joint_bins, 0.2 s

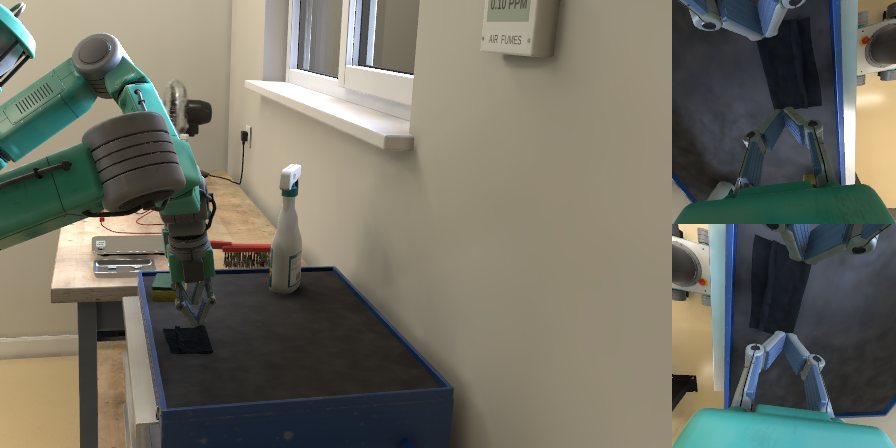R joints 118 22 65 110 -76 -60 -8, 457 -63 1022, 13 13 -98, 99 0 13, 0. L joints 132 8 49 107 -57 -44 -17, 457 32 1022, 13 -13 -98, -99 0 -13, 0. Torso joints 342. Base. Camera 300 -1352 1506, 28 93 -23, 96 -28 6

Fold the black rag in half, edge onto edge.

121 127 134 108 151 115 105 0 116 133 136 108 147 105 105 0 128 128 128 128
